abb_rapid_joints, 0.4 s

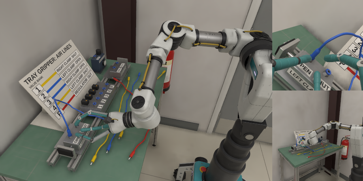R joints 104 -14 -111 79 -148 73 9, 688 284 116, 92 17 -36, 23 -97 13, 33, tips 0 -21 199, 19 11 199, -22 11 200. Torso joints 312. Camera 330 738 740, 21 -76 -62, -96 -27 1
MoveAbsJ [104.0,-14.4,-111.4,79.4,-148.4,72.6,8.8], vmax, fine, tool0;
g_MoveTo 32.8;
Set_thumb [0.0,-21.5,199.4];
Set_index [18.8,11.3,199.4];
Set_middle [-22.2,11.4,200.0];
Set_torso [312.2];

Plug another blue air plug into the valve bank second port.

MoveAbsJ [111.0,4.3,-107.2,92.5,-118.3,62.6,-19.4], vmax, fine, tool0;
g_MoveTo 30.9;
Set_thumb [0.0,-21.7,199.3];
Set_index [18.9,11.2,199.5];
Set_middle [-19.6,10.4,199.8];
